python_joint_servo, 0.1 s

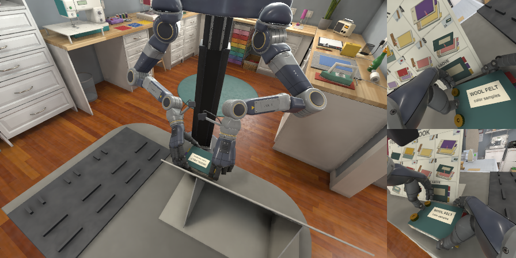R joints 85 30 -129 109 -8 -36 92, 435 -27 26, 22 66 -72, 97 -25 7, 96, tips 20 -8 124, 21 112 120, 2 101 124, -13 114 118, -28 111 98. L joints 35 59 -97 99 25 -71 66, 502 65 44, 0 -1 -100, -99 11 0, 34, tips 15 -22 124, 24 -71 125, 6 -71 125, -9 -40 66, -22 -39 60. Torso joints 523. Base. Camera 883 -3 597, -73 -5 -69, -14 99 7
right.servo_j([1.482, 0.529, -2.248, 1.897, -0.132, -0.636, 1.603])
right.gripper.move(0.096)
right.move_thumb(0.020, -0.008, 0.124)
right.move_index(0.021, 0.112, 0.120)
right.move_middle(0.002, 0.101, 0.124)
right.move_ring(-0.013, 0.114, 0.118)
right.move_little(-0.028, 0.111, 0.098)
left.servo_j([0.610, 1.034, -1.684, 1.723, 0.443, -1.238, 1.147])
left.gripper.move(0.034)
left.move_thumb(0.015, -0.022, 0.124)
left.move_index(0.024, -0.071, 0.125)
left.move_middle(0.006, -0.071, 0.125)
left.move_ring(-0.009, -0.040, 0.066)
left.move_little(-0.022, -0.039, 0.060)
torso.move(0.523)
base.move(0.000, 0.000, 0.000)

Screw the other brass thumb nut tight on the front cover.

right.servo_j([1.482, 0.530, -2.249, 1.900, -0.134, -0.638, 1.602])
right.gripper.move(0.085)
right.move_thumb(0.018, 0.000, 0.126)
right.move_index(0.021, 0.113, 0.120)
right.move_middle(0.002, 0.092, 0.125)
right.move_ring(-0.012, 0.114, 0.118)
left.servo_j([0.582, 1.023, -1.667, 1.718, 0.418, -1.302, 1.215])
left.move_thumb(0.015, -0.022, 0.125)
left.move_little(-0.021, -0.039, 0.060)
torso.move(0.522)
